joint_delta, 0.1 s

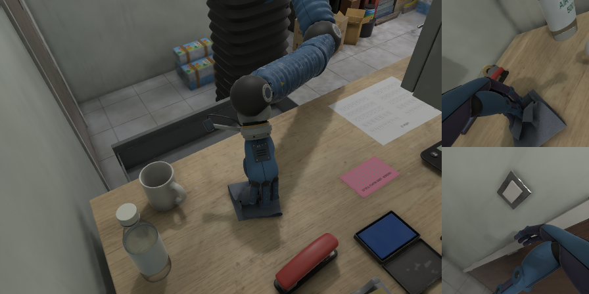R joints 101 16 -87 81 -115 82 -114, 844 87 517, 0 0 -100, 100 0 0, 116, tips 15 -27 139, 23 111 142, 6 111 142, -11 112 137. L joints 21 53 13 68 17 -78 44, 615 992 180, 0 -1 -100, -33 -95 1, 0, tips 14 -36 144, 25 -45 141, 6 -48 142, -11 -42 138. Torso joints 457. Camera 849 1355 777, -29 -65 -71, -87 48 -9

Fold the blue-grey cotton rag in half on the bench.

L503500498496499502499500t505455488i492519489m500514493r500500500
